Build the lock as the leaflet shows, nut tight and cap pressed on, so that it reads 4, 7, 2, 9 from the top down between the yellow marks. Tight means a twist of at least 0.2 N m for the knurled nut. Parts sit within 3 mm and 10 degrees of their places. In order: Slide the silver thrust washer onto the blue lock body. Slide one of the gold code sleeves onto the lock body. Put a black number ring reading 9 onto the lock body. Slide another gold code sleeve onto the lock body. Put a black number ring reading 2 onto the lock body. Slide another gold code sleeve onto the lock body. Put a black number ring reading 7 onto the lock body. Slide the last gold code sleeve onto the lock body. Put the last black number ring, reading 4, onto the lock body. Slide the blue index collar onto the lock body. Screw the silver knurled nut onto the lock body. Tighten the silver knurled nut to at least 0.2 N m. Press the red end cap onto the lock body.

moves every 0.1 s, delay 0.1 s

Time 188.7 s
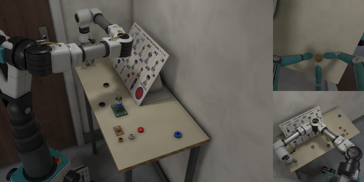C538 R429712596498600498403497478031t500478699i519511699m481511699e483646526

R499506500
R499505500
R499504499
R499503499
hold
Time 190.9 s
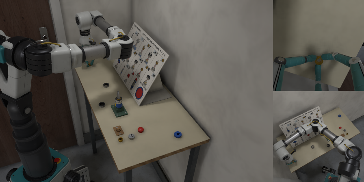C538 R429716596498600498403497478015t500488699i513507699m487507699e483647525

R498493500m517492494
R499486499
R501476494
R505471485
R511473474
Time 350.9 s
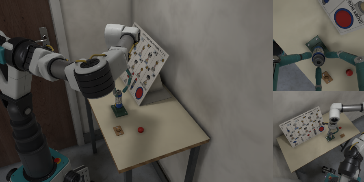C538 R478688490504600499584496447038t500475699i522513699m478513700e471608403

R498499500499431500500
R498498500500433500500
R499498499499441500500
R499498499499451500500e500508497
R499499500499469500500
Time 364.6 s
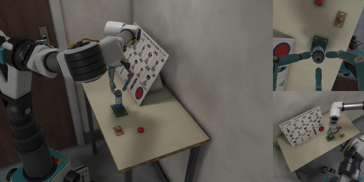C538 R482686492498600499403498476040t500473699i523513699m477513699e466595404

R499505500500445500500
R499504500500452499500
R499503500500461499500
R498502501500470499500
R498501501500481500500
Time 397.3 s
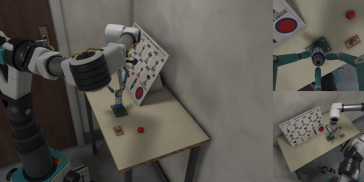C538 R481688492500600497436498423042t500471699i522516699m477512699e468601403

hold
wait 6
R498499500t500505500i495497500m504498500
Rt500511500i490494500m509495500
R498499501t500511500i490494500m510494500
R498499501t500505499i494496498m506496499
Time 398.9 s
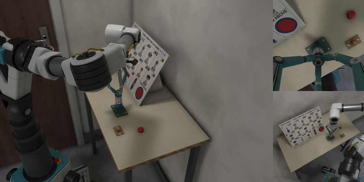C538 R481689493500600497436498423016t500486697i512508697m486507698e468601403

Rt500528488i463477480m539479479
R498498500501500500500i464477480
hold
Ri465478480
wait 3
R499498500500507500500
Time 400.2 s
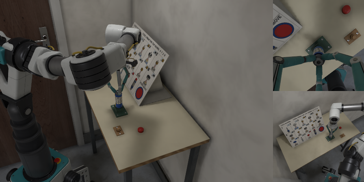C538 R481689493499600497424497436015t500487697i514506697m489509698e468600403

Rm522484489
Rt500520492i469487486m526481486
Rt500524490i465485483m530478483
Rt500527489i461483481m533476480
R499498500501503499500i461483480m533475480
R499498500501506499500
R498498500500507500500i461484481
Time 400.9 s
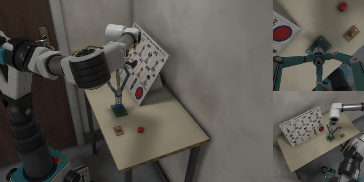C538 R481689493499600498420497441016t500486697i514505698m489509697e468599404

R498498500500505500500
Rt500526489i460486480m531474480
hold
Ri460487481m531473481
Rm531472481
hold
Ri459488480m530471480
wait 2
Ri458489481m530470480
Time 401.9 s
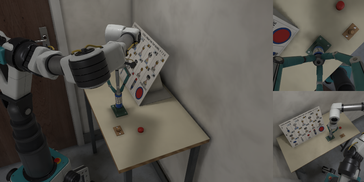C538 R481689492499600498417498445016t500486697i513505698m489509698e468599404

hold
hold
Ri458490480m529469479
hold
Ri457491480m529468479
hold
hold
Rt501526490i456492480m529466479
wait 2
Rt501523491i462488482m530473481
Rt500511496i482496494m513487493
Rt500499500i500500501m499500500
Ri501501500m499501500
Rt500499500i501501500m498501500
Rt500498500i502501499m498501500
Rt500496500i503502500m497502500
Rt500490501i507506501m491504501
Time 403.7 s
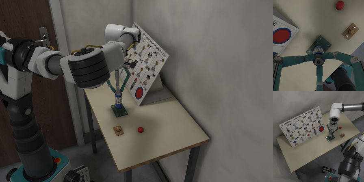C538 R481688492499600498416498445021t500483697i516506698m487511698e467598403

R499499500i507506501m491503501
Rt500493501i506505501m492502501
Rt500497501
Rm498500501
hold
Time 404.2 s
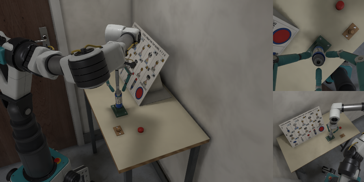C538 R481688492499600498416498446043t500472699i524514699m476514700e467598403

Ri500501500
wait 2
R498493500
R499486499
R503478494500501500500
R509474486
R517480475500502500500
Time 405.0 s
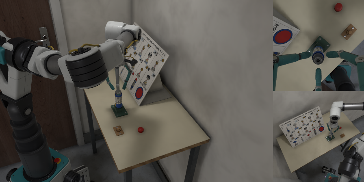C538 R483683491499600498416498446043t500472699i524514699m476514700e464597402

R524490465
R527502460500502500500
R529511459500502500500
R528519460e483506485
R527523461499502500500
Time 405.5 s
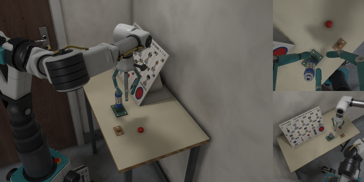C538 R493683477498600498415497448043t500472699i524514699m476514700e455595395

R527525462
R526527464500502499500t500501500i499499500m501499500
R525530467500502499500t500504499i495497499m506496498
R521533471t500501500i499500500m501500500
R514536480499502499500t500504500i495497499m506497499
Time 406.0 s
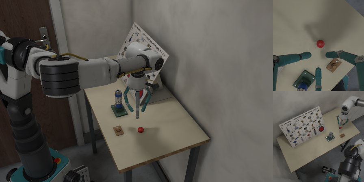C538 R506696460498600499413497451036t500475699i521512699m479512699e450598391

R506537490t500499501i502501501m497502501e510512501
R501530497
R499520500
R499510500t500499500
hold
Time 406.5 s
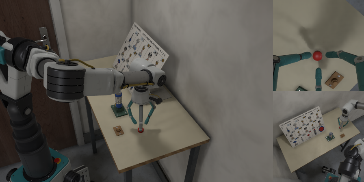C538 R508708458498600498412497452040t500474700i523513700m477514699e453601391

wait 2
R498499501
hold
R498496501500501500500t500497500i503502500m498501500
R498489502
R496478504500503500500m498501500
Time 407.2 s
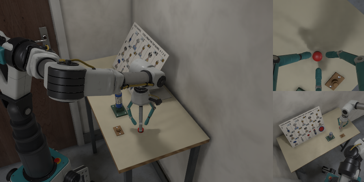C538 R508709458498600498412497452042t500473699i523514700m476514699e453601392

R494465507500504500500
R488457513500505500500
R482455523500506500500e496492501
R476458531500507500500
R472463537500507500500
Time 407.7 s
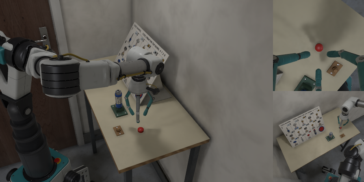C538 R504693463498600498409498458046t500470699i526515700m474515699e450597392

R470468540500507501500
R468472541501506501500
R468478543501506501500
R467485546501507500500
R468495544500507500500e531503520
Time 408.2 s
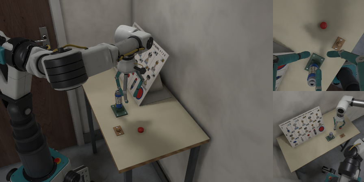C538 R491681480498600498406498467046t500470699i526515700m474515699e457593398

R470505538500506501500
R477511527500505501500
R486514514
R493511506501502500500
R497506501
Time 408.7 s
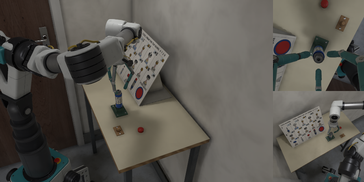C538 R482684492498600498403497475046t500470699i526515700m474515699e466595404

R498502500
hold
hold
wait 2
R499501499
R499503499
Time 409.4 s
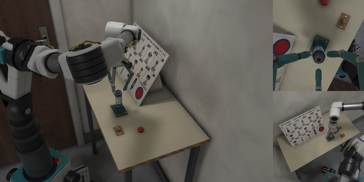C538 R482686493498600499403497475046t500470699i526515700m474515699e466595404

R499505498
R499506498
R499506499
R499505500
R498505500
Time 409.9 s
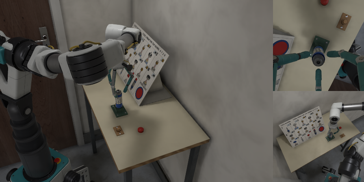C538 R482688492498600499403497475046t500470699i526515700m474515699e466596404

R498505500
R498505499
R499504499
R499502500
hold
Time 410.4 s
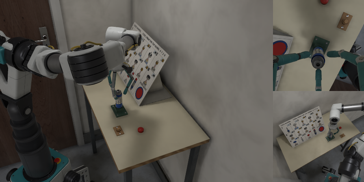C538 R482691492497600499403497475046t500470699i526515700m474515699e467596404

hold
R499499500
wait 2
Rt500505500i495497500m504497500
hold
Rt500505500m504498500
Rt500501500m501500500
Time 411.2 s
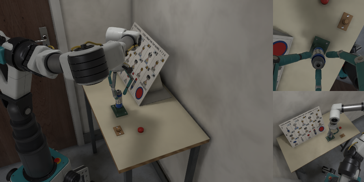C538 R482691492498600499403497475037t500475699i522513700m478512699e467596404

Rt500509498i488493497m512494497
Rt500502500i498499500m502499500
Rt500506499i492496498m508495498
Rt500510497i487493496m513493496
Rt500509497i488494496m512494496
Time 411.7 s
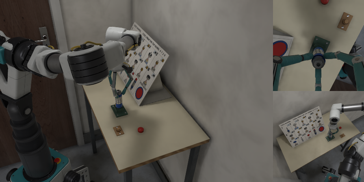C538 R482691492498600499403497475029t500479699i518510699m481510699e467596404

Rt500505499i493497498m508497498
Rt500502500i495499499m505499499
Rt500500501i496499500m504499500
Rt500500501i497500500m503500500
Rt500500501i498500500m502500500
Rt500499500i499501500
Rm502500500
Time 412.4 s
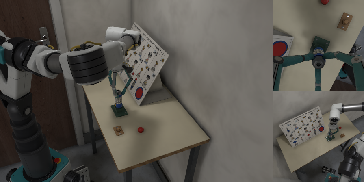C538 R482691492498600499403497475028t500480699i518509699m481510699e467596404

Ri499500500
Ri499500500
hold
R498500500500498500500
R498500500500495500500
R499500500500493500500
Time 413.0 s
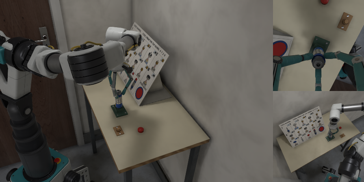C538 R482691492497600499403497475029t500479699i518510700m481511700e467596404

R499499500500492500500t500501500
R499499500500491500500m502499500
R499499500500491500500
hold
hold
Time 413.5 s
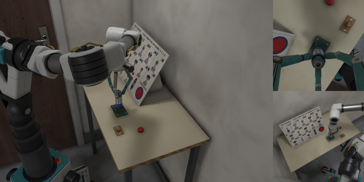C538 R482691492497600498407497463030t500479699i518510700m480511700e467597404

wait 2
Rt500504499i494497498m507497498
Rt500501500i499500500m502499499
R498500500t500503499i496498499m505498498
Rt500506498i491495497m510495497
Rt500512497i485491495m517491495
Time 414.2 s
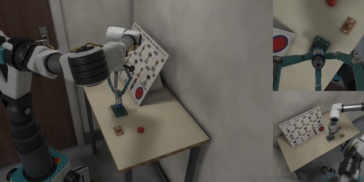C538 R482691492497600498408497462028t500480699i517510699m481511699e467597404

Rt500514496i482490494m519489494
Rt500512496i487493495m516489494
R499500501t500509497i491495497m512491496
Rt500506499i495497499m508492498
Rt500504499i497499499m505493498
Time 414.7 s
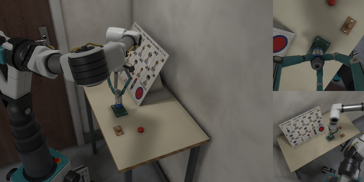C538 R482691492497600498408497461020t500483698i512506698m486512699e467597404

Rt500504499i497499499m504493498
Ri496499499m505493498
Rt500503500i497499500m504495499
Ri498499500
Rt500502500i498499500m503496499
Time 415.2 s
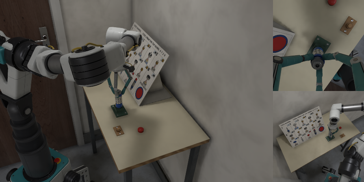C538 R482691492497600498408497461023t500481699i514508699m484512699e468597404

Ri499500500m502496499
hold
hold
Rm502497499
Rt500502500i499499500
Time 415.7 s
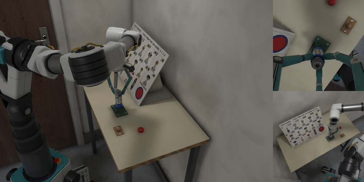C538 R482691492497600498408497461026t500480699i515509700m483512700e468597404

hold
Rt500501500i500500499m502497500
Rt500501499
hold
hold
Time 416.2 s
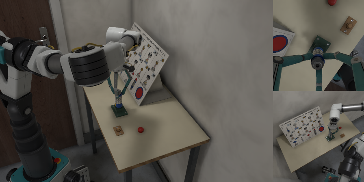C538 R482691492497600498408497461028t500479700i516509699m482512700e468597404

hold
Rt500505499i495498499m506495498
hold
Rt500505499
Ri496498499
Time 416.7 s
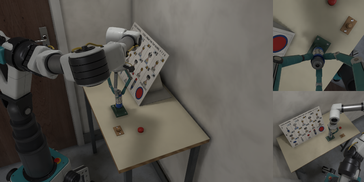C538 R482691492497600498408497461025t500481699i515509699m484511699e467597404

Rt500503499i498499499m503496499
Rt500502500i499500500m502496499
Rt500501500
Ri499500500m501496499
Ri499499500m502497500
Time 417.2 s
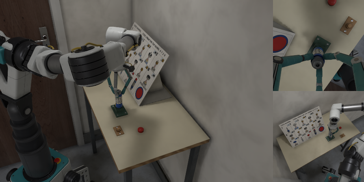C538 R482691492497600498408497461026t500480700i516509699m483512699e467597404

hold
Rt500504499i496498499m505496499
Ri496498499
Rt500503499i497499499m503497498
Rt500502500i499499500m502497499
hold
Rt500505499i495497499m506495499
Ri494497498m507494498
Rt500504499i496498499m505495499
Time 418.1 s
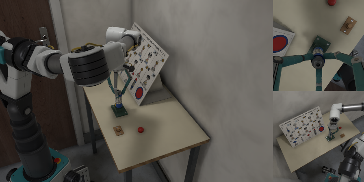C538 R482691492497600498408497461025t500481699i516509699m484511699e467597404

Rt500502500i498499500m503496499
Ri499500500m502497499
Rt500502500i499500500m501497499
Rt500502500i499500500
Rt500501500i499500500
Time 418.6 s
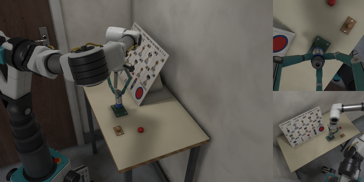C538 R482691492498600498408497461026t500480700i516509699m483512699e467597404

Rm502497500
hold
Ri499499500
hold
hold
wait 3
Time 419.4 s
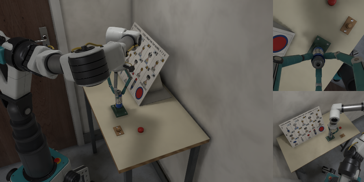C538 R482691492497600498408497461028t500479700i518510700m482511700e467597404

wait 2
Rm502498499
Rt500501499i499500499
Rt500499500i501501500m500500499
Rt500495500i504503500m497502500
Rt500493500i506504500m495503500
hold
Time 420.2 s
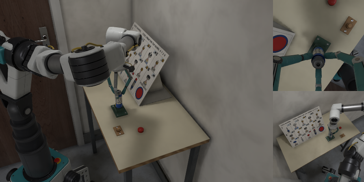C538 R482691492497600498408497461032t500477700i519511700m480512699e468597404

Ri503502500
hold
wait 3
R499497500
R498495500
R498493500
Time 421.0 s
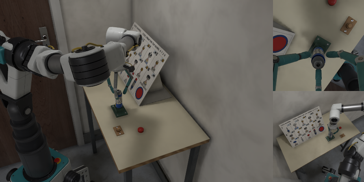C538 R482691492497600498408497461043t500472700i524514699m476514699e468597404

R498492500
R498493500
R499494500
hold
hold
